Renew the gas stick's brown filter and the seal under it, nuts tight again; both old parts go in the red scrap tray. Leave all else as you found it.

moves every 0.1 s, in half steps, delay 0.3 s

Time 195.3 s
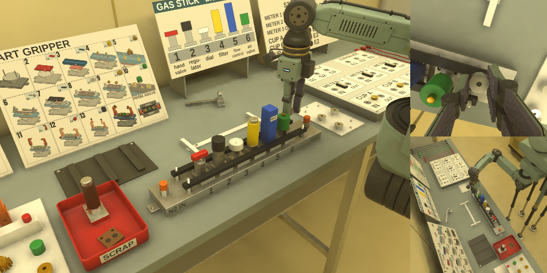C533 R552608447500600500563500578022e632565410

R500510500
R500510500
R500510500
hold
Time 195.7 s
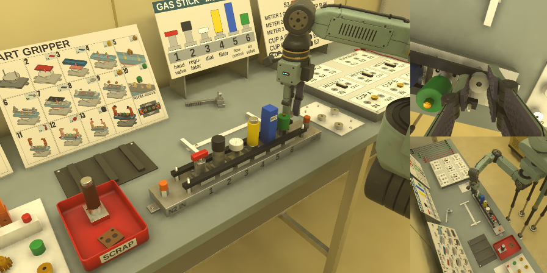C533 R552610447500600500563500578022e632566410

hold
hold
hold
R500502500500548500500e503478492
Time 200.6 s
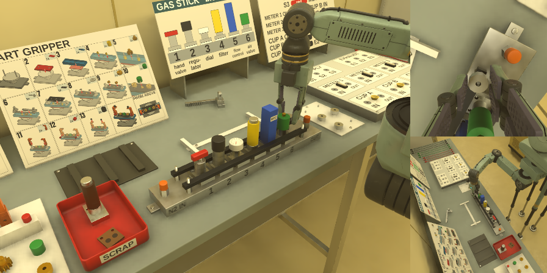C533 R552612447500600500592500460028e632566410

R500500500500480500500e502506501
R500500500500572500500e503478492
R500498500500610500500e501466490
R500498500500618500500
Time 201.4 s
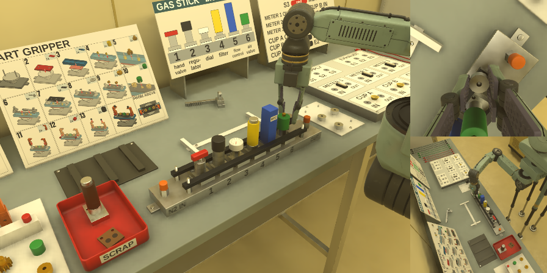C533 R551612447500600500589500454022e632563409

R501498498500618500500e497472490
R501498498500618500500e499494497
R501498498500616500500e500502500
R501498496500618500500e503502499
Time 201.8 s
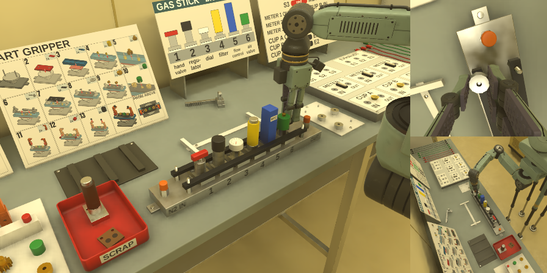C533 R551612447500600500519500402022e632554406

R501498496500618500500
R499498496500618500500e500500500
R499498496500618500500
R499498497498618499500e501508504
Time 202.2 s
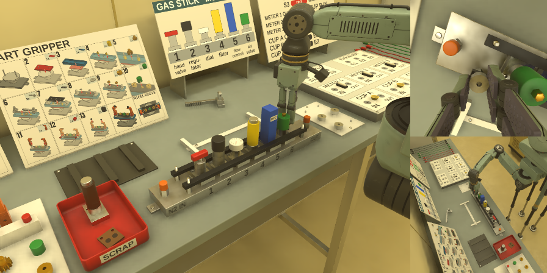C533 R552612447500600500437500423022e632554406

R499498497498618499500
R499498497500618500500e502504501
R499498497500616500500
R499498497499618502500e501510503
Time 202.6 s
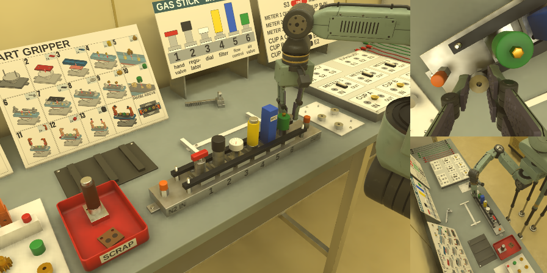C533 R552612447500600500400500502022e632554406

R499498497499618502500
R498498499500610500500
R498498499500568500500
hold
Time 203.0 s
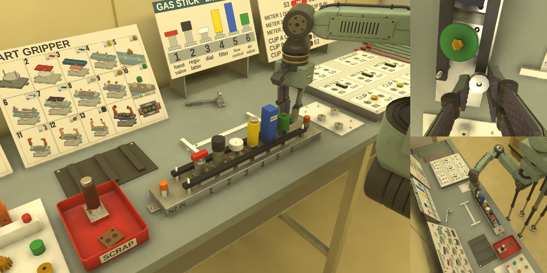C533 R552612447500600500439500579022e632554406

R498498499500504500500
hold
hold
R498498499499450502510
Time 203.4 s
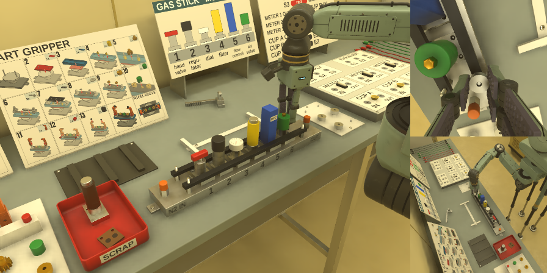C533 R552613447500600500475500597022e632551405

R498498499499400502506e507536511
R498498499500382500500
R500500500500382500500e502538513
R500500500500382500500
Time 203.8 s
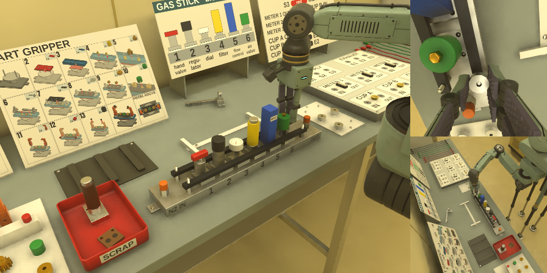C533 R552612447500600500452500588024e632553405

R500500500500384500500e500534511
R500500500500382500500
R500500500500384500500e499532510
R500502500500384500500e497498501
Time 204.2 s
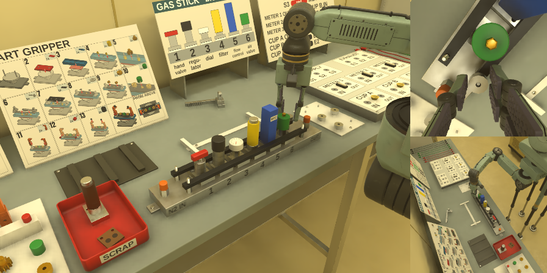C533 R551612447500600500401500517028e633562408

R500500500501384498500e498490499
R500500500501382498500e499508504
R500500500500384500500e501496498
R500500500500382500500e503496497
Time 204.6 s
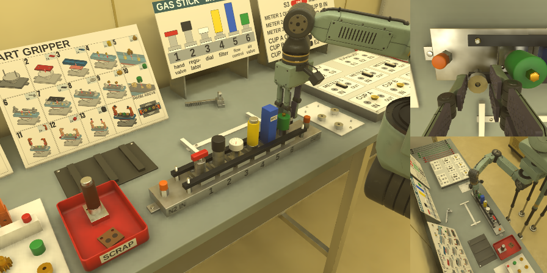C533 R551612447499600500418499443028e632566410

R500500500500384500500e501510503
R500500500500382500500e501496498
R500500500500384500500e501496498
R501500498500384500500e499508502
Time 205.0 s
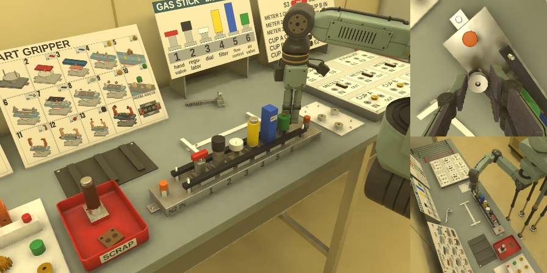C533 R551612447500600500505500400028e632566410

R500500500500384500500e501494498
R500500500500380500500e500498500
R500500500500382500500e499506502
R500502500500382500500e501496498
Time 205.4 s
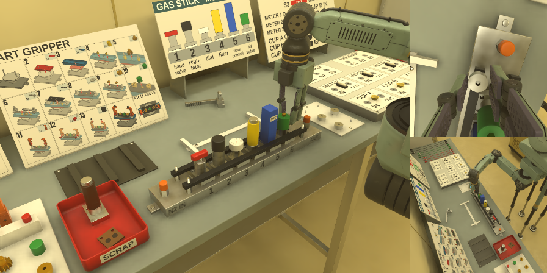C533 R551612447500600500580500440028e632567410

R500500500500400500487e501496498
R500498500500480500500
R500500500500570500500e500478494
R500500500500610500500
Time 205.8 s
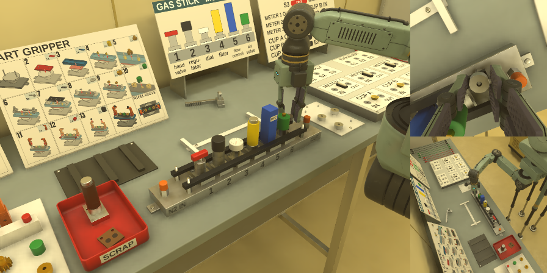C533 R551612447500600500597500524028e632567410

R500500500500618500500e500464489
R500500500500618500500
R501500498500620500490e498460487
R501500498500620500500e497456484
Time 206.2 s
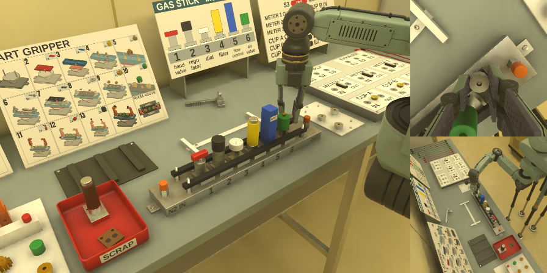C533 R551612447500600500597500476023e632563409

R501500498500616500500e499478491
R501500498500618500500e499494497
R501500498500618500500e502506501
R501500496500618500500e502504501
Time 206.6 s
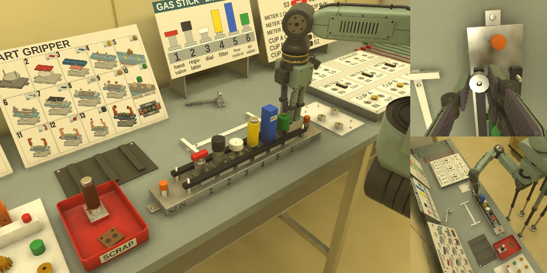C533 R551612447500600500541500409022e632554406

R501500496500616500500
R501500496499618502500e500502500
R499500496500618500500
R499500496498616499500e499504502
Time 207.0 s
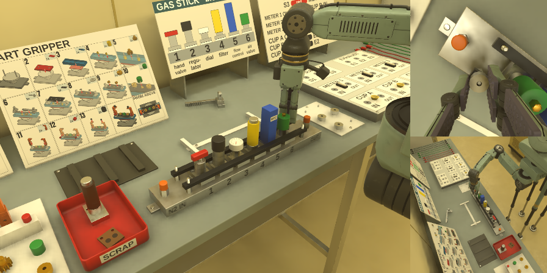C533 R551612447500600500455500411022e632554406

R499500497497616501500
R499498497499616502500e501508503
R499498497500618500500
R499498497500614500500e499504502
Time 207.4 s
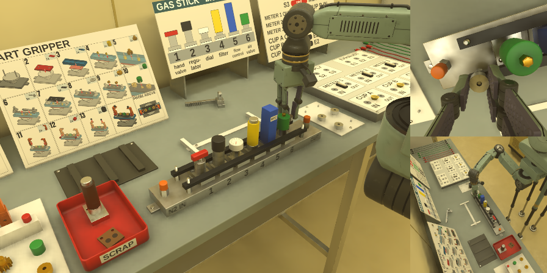C533 R552612447500600500402500479022e632553405

R499498497500616500500
R498498499499616502500e501508503
R498498499499600502510e503512503
R498498499500520500506
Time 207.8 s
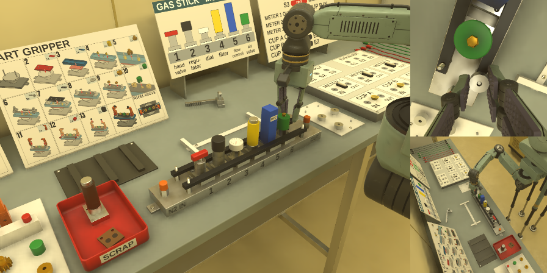C533 R552612447500600500423500563022e632554405

R498498499500430500500
R498500499500390500500e504538512
R500502500500384500500
R500500500500384500500e500534511
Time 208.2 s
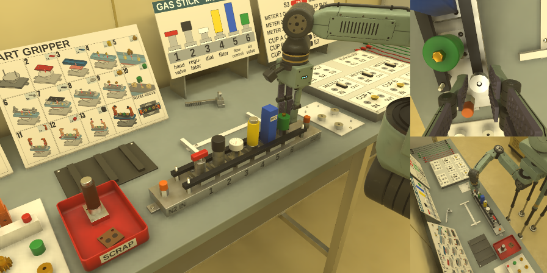C533 R551612447500600500451500587028e632555406

R500500500500382500500
R500500500500382500500e499528508
R500502500500382500500e500500500
R500500500500382500500e498494499
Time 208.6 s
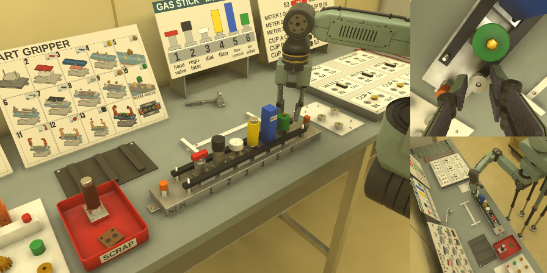C533 R552612447500600500402500517028e633564409

R500500500500384500500e499510504
R500500500500382500500e498494499
R500500500500382500500e498492499
R500500500501384498500e499508504
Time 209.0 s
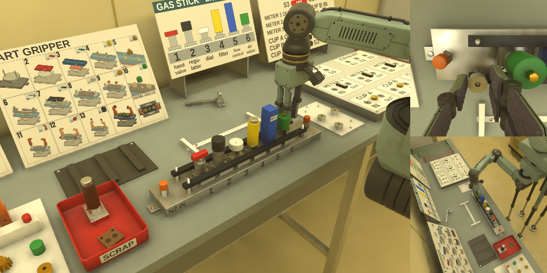C533 R551612447500600500425500434028e633566409

R499500502500382500500e500496500
R500500500500382500500e500500500
R503500499500384500500e502508501
R500502500500384500500e501496498
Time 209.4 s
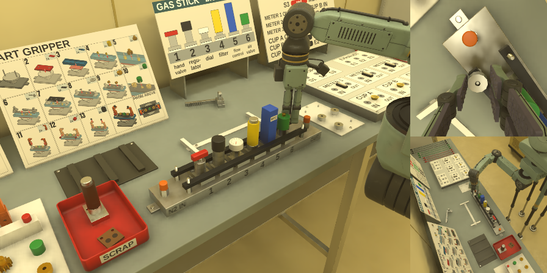C533 R551612447500600500505500400028e632567410

R499500502500386500500e500498500
R500498500500382500500e500500500
R500500500500380500500e501496498
R500500500500382500500e503502499
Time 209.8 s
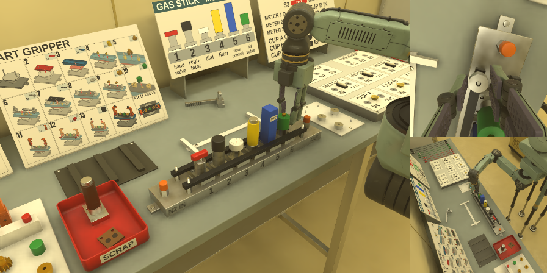C533 R551612447500600500580500440028e632567410

R500500500500392500500e502506501
R500500500500432500500
R500500500500478500500e501496498
hold
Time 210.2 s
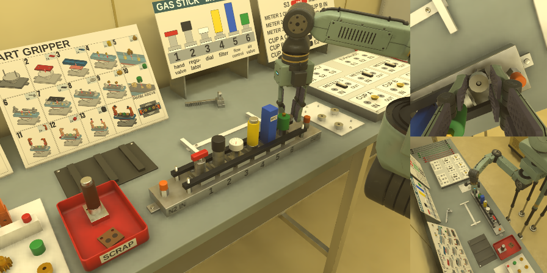C533 R552612447500600500597500525028e632567410

hold
R500500500500548500487
R500500500500594500500e503478492
R501500498500608500500e502464488
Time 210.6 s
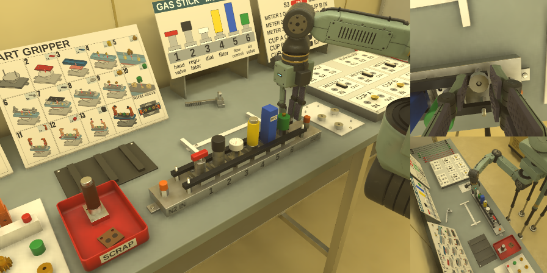C533 R551612447500600500590500544028e632567410

R501500498500610500500
R501500498500610500500e498464489
R501500498500610500500
R501500498500608500490e496464488
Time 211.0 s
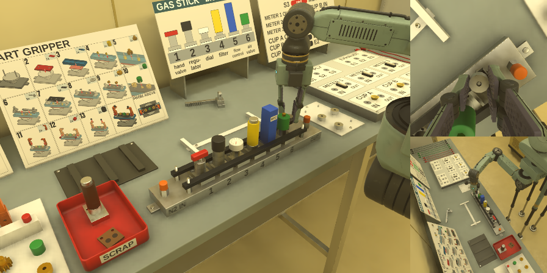C533 R551612447500600500598500480023e632562408

R501500498498608499500
R501500498500608500500e499492497
R501500498500610500500e502502501
R501500498500608500500e501510504
